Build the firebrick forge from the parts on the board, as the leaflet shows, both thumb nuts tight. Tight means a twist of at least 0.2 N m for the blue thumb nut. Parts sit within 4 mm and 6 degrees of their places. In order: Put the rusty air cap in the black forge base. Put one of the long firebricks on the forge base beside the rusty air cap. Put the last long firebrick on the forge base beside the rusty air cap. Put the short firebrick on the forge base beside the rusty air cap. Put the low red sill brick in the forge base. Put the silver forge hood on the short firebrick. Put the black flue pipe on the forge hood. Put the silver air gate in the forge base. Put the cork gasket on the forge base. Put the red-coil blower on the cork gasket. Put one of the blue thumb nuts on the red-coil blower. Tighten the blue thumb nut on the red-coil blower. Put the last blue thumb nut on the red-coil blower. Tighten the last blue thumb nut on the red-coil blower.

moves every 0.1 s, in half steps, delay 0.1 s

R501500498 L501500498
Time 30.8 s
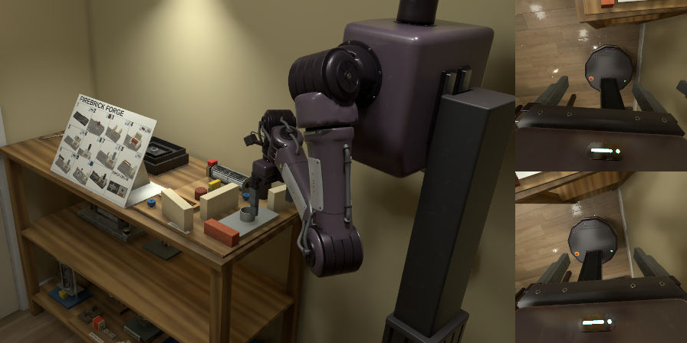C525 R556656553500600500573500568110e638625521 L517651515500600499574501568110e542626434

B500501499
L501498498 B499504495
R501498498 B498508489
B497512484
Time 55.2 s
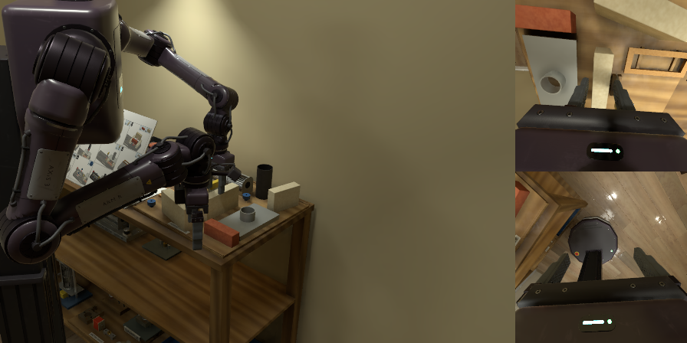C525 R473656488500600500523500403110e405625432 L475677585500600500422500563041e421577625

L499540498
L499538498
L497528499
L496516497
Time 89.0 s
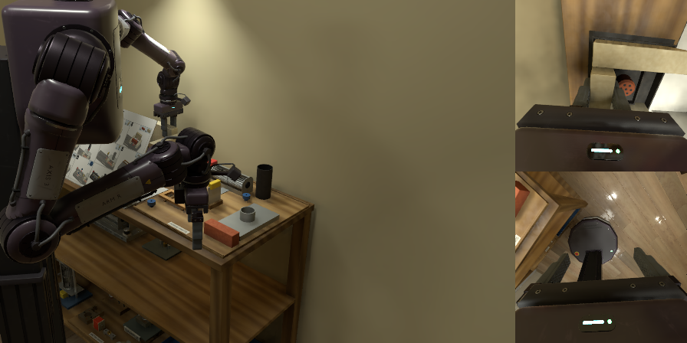C525 R472656488500600500523500403110e404625432 L420674693500600500440500420032e398565630

L500504500
L499506498
L498508496
L498506496
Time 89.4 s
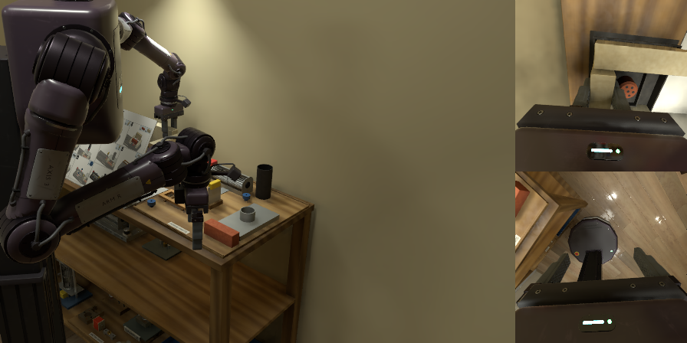C525 R473656488500600500523500403110e404625432 L421676693500600500440500420032e399567630

L498506496
L498506496
L497506495
L497508495e511504499
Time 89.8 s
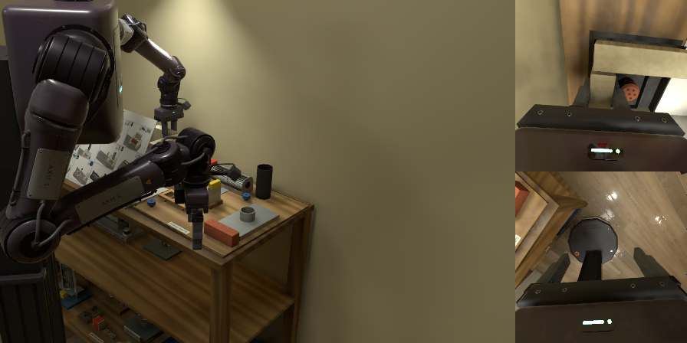C525 R473656488500600500523500403110e404625432 L421678693500600500440500420032e401568630

L498506496
L498496496
hold
hold
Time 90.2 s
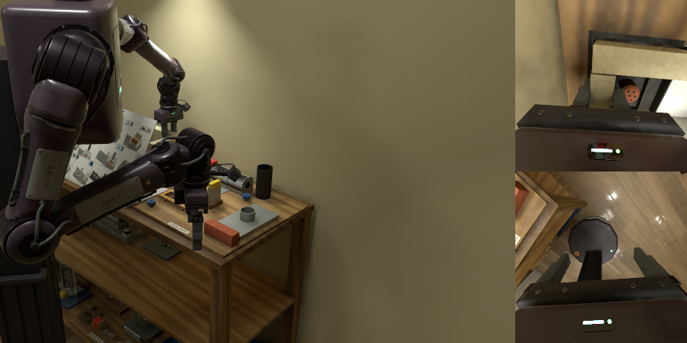C525 R472656488500600500523500403110e405625432 L421679693500600500440500420032e401568630

hold
hold
hold
L498498496500500500514
hold
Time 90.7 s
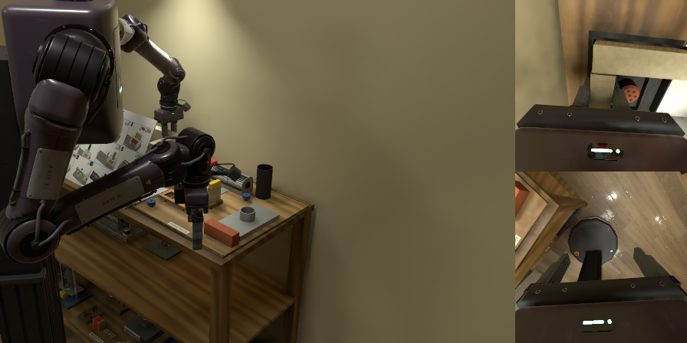C525 R473656488500600500523500403110e404625432 L421679693500600500440500420032e401568630

hold
hold
hold
hold
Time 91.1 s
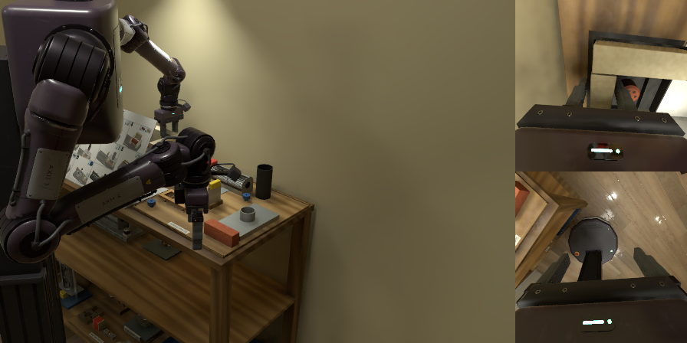C525 R473656488500600500523500403110e405625432 L421679693500600500440500420046e401568630

L498494496
L498486496
L500474496
L507452488
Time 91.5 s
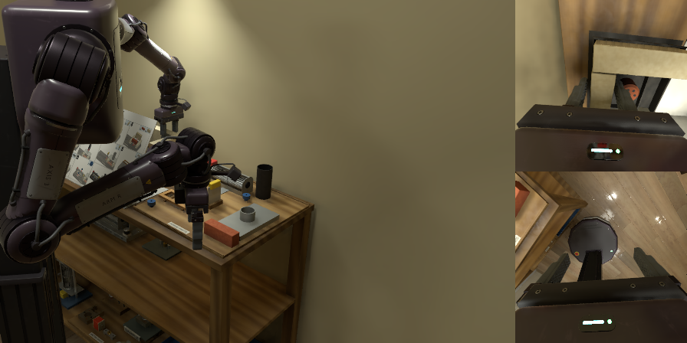C525 R473656488500600500523500403110e405625432 L421677693500600500440500420046e401568630

L516434477502500499506
L530430457
L547438436
L558454422
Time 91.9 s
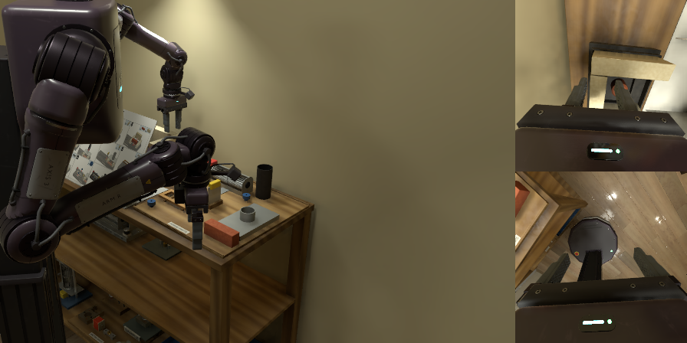C525 R472656488500600500523500403110e404625432 L426664686500600501440501420052e391559631

L559470415498502501500
L557484409
L555492406
L549500402
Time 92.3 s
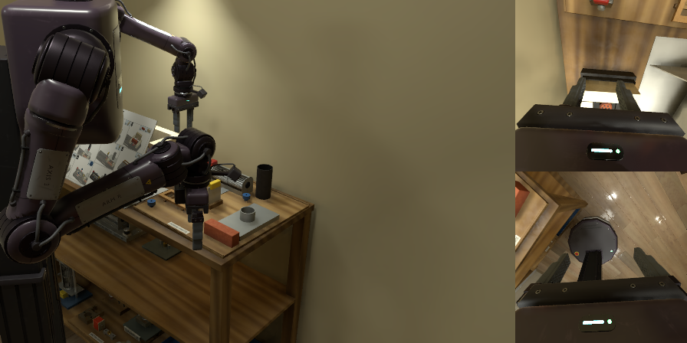C525 R473656488500600500523500403110e405625433 L439659668500600501439500420052e385556630

L543506400
L542508396
L540510397500502500500
L539512395
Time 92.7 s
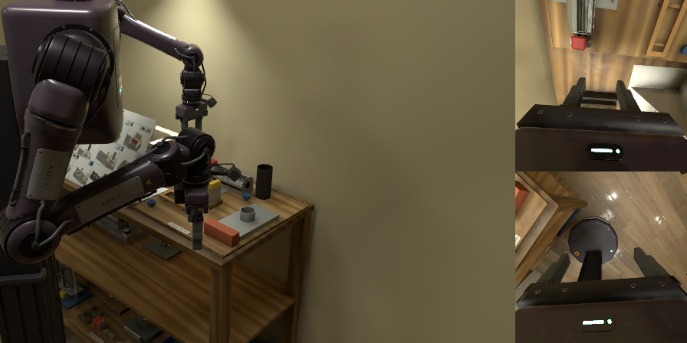C525 R472656488500600500523500403110e405625432 L450660646500600501439500420052e386556630

L539512395
L537512396
L535512397
L535512395
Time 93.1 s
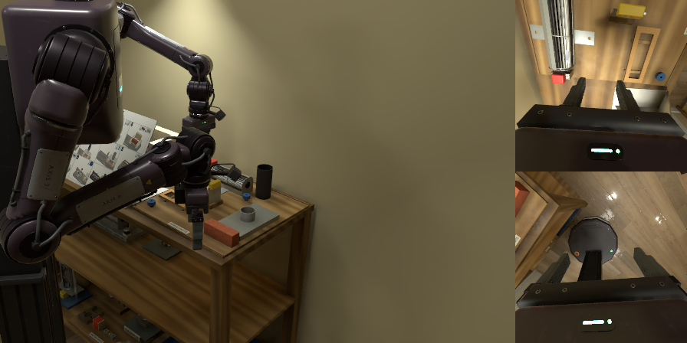C525 R473656488500600500523500403110e405625432 L458663623499600501439500421052e392559631

L533510392
L531510392e563524497
L529512393500502500500e574522492
L530514395
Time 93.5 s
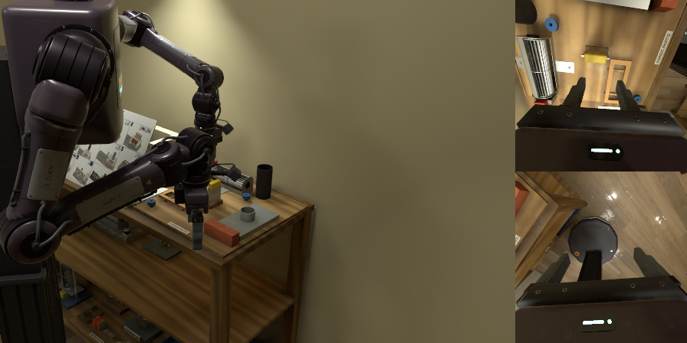C525 R473656488500600500523500403110e405625432 L466666600499600501439500421052e405564630

L528514396
L526518397
L526522395
L526526395
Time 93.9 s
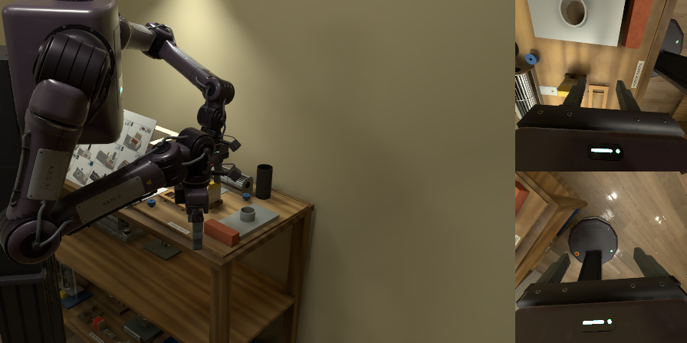C525 R473656488500600500523500403110e405625432 L473670577499600501438500421052e423571626

L523530399501502497500e578536450
L520538415
L516542435500500500500
L506536462
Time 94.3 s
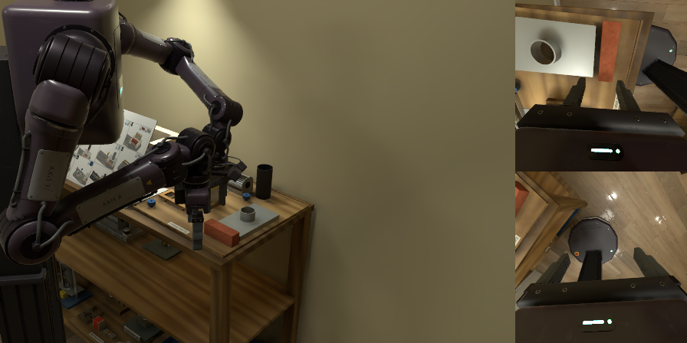C525 R473656488500600500523500403110e405625432 L478678557500600501438501422052e439580615

L498528487
L498514501
L498504501
hold
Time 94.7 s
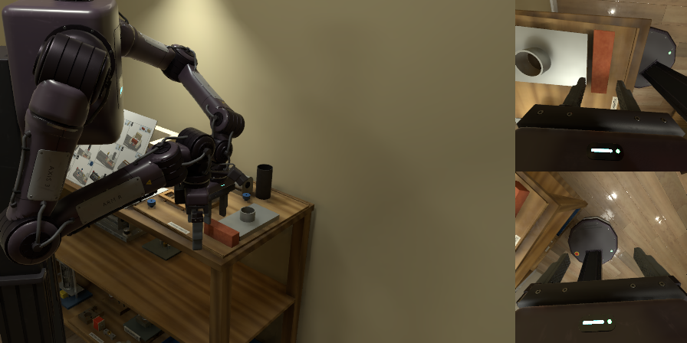C525 R473656488500600500523500403110e405625432 L479683554500600501438501422052e442584611

hold
hold
hold
L499506498
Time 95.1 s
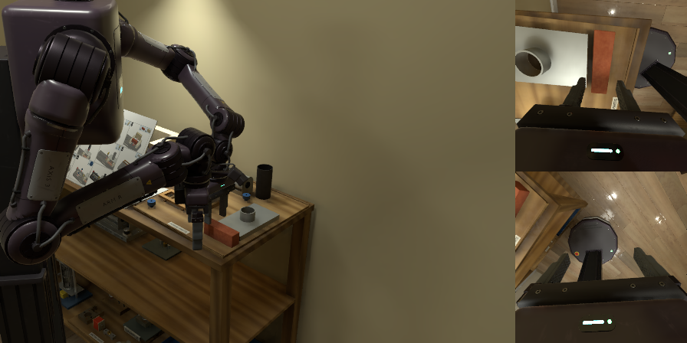C525 R473656488500600500523500403110e405625432 L479684554500600501438501422052e442584611

L500514500500502500500
L498526501
L500534500
L499530498
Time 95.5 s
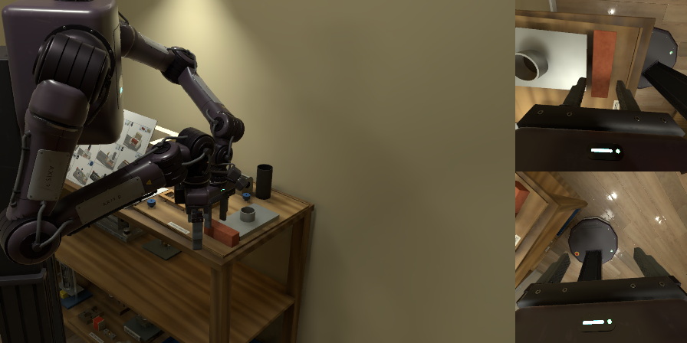C525 R473656488500600500523500403110e405625432 L479688554499600501437500422052e442586610

L497518499
L497508499
hold
hold
